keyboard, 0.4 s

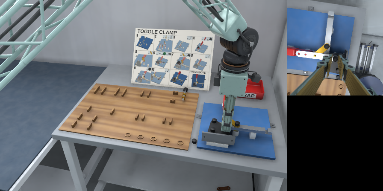R 274 658 769, 0 100 0, -28 0 -96, 22. Base. Camera 744, -3 55 83, 100 6 0

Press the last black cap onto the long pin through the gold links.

> r10 z5
